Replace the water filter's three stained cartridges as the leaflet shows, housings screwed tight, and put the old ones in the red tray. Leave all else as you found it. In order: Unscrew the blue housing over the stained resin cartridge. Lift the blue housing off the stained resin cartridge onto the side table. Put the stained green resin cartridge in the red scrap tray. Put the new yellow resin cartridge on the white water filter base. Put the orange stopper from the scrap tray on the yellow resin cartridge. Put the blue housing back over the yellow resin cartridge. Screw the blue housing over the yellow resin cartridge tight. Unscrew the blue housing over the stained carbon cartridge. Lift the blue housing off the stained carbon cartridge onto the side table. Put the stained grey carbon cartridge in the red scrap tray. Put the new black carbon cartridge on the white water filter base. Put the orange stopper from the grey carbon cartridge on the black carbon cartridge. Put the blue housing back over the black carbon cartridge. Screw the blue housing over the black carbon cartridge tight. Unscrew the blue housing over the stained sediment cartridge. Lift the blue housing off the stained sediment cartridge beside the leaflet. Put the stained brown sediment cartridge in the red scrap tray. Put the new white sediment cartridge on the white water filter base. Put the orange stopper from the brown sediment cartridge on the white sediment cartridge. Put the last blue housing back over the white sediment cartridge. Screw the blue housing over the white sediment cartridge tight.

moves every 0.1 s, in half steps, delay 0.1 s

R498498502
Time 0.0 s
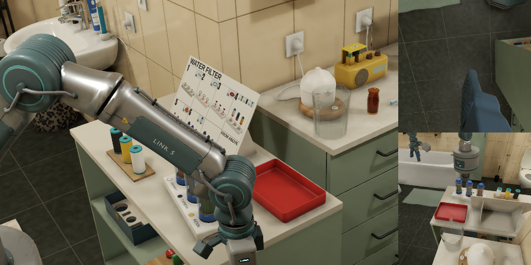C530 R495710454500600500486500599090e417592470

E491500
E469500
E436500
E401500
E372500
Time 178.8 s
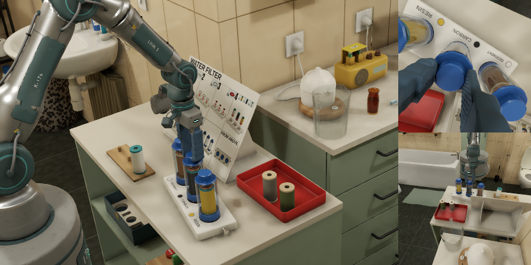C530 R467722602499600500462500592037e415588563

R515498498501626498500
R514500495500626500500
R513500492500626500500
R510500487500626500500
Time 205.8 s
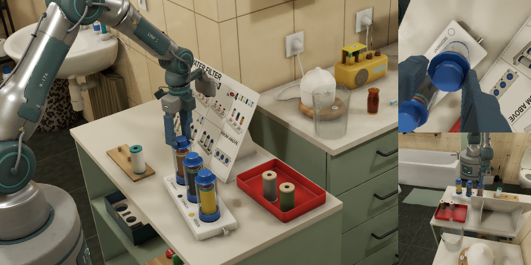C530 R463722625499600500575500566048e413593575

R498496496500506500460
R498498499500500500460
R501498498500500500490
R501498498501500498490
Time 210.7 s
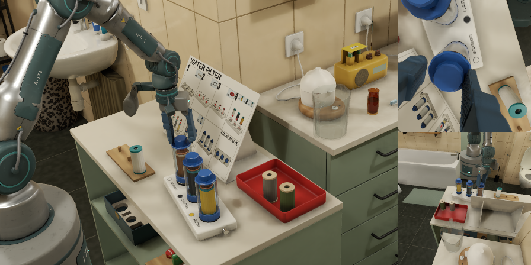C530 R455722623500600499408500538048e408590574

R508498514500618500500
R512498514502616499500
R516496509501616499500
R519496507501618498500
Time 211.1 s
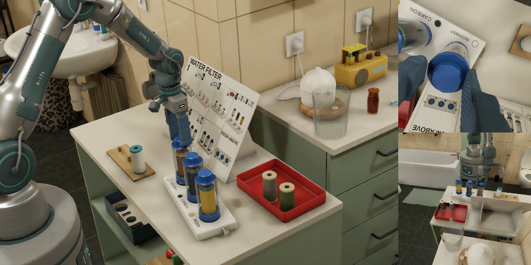C530 R457722626500600499466500594048e410592576

R521496501500618500500
R521496497500614500500
R515496491502596500500
R509496489501572498460
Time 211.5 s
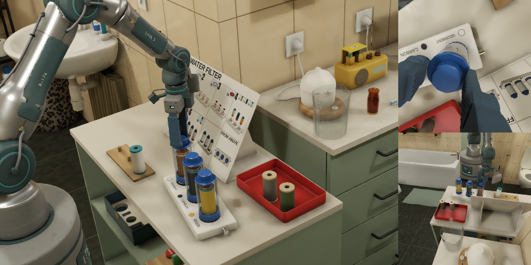C530 R461722626499600500542501591048e412593576

R505496491501540497460
R500496496499514498460
R500496500500502500463
hold
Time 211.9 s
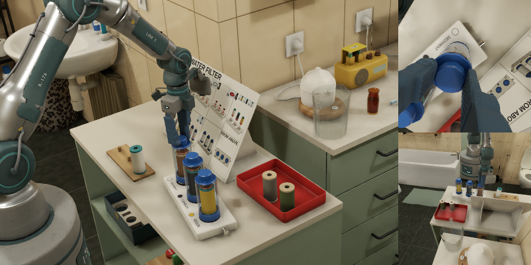C530 R462722625500600500558500581036e412593575

hold
R494496502500464500500
R488496504500428500500
R483496503500398500500
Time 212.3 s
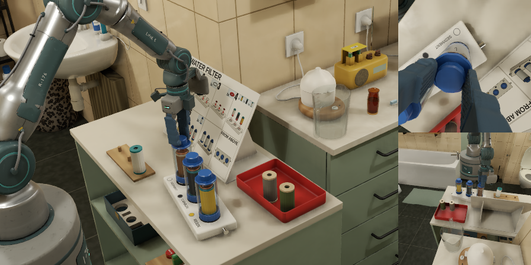C530 R461722625499600500539500592036e412593575

R480496500500388500500
R481496496500382500500
R480496494500380500500
R482496490500380500500
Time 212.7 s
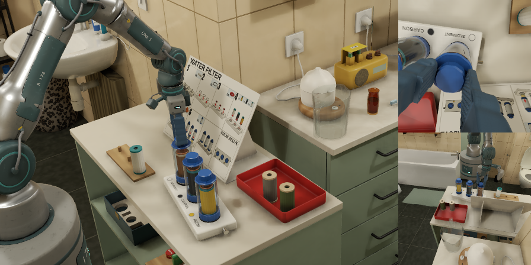C530 R457722625500600500460500592036e410591575

R483496488500382500500
R488496486500382500500
R489496485500382500500
R493496483498382501500
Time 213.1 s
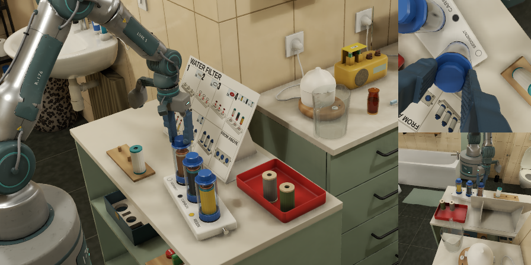C530 R455722622500600500405500532036e409590573

R496496482498382501500
R500496482498382500500
R505496484500382500500
R509496486500380500500
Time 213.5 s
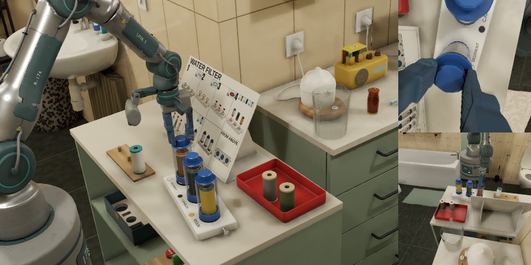C530 R455722619500600500413500452036e409589571

R511496488498380499500
R514496491500382497500
R514496495500382497500
R515496500499382498500
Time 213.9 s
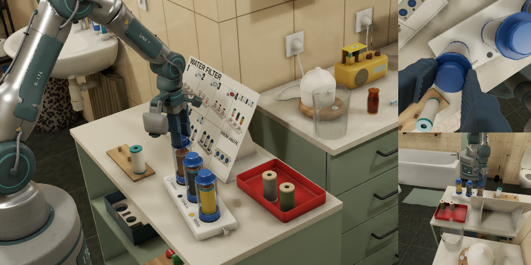C530 R458722617500600500478500403036e410589570

R515496503502384498500
R512496504502402498500
R507494503502426498500
R503490503503460499500
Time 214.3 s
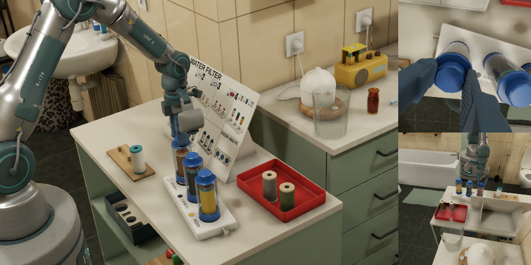C530 R461721617500600499545499411036e412590571

R500484500502484501500
R497486501502498501500
hold
hold
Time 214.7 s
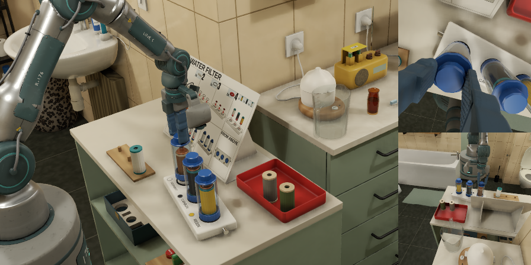C530 R461720618500600500551500414036e411589570

R499496497
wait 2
R499476497
R499454497
R501426498
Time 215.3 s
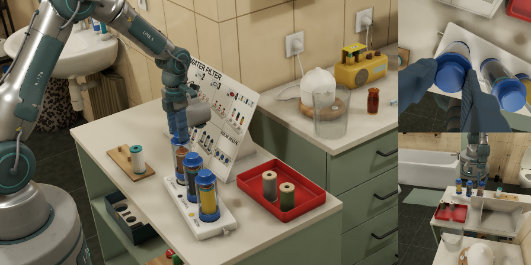C530 R462716618500600500551500414036e410588569

R499412497
R498404499
R496404500
R492408505
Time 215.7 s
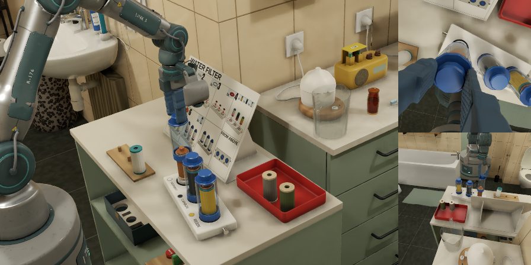C530 R462698618500600500551500414036e403581563

R492416514
R485444542
R479472571
R476504592
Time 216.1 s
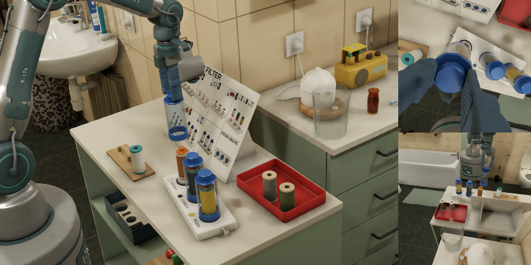C530 R459686626500600500551500414036e400580564

R477524598
R478550585
R481572568
R485592549
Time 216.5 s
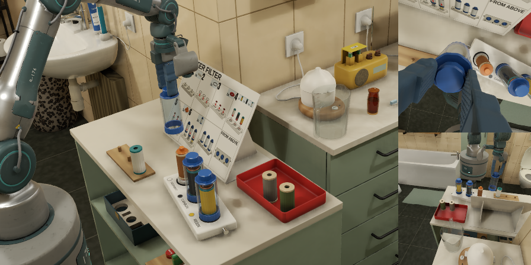C530 R455695644500600499551499414036e403589577

R489604535
R491610523
R493608512
R497590505
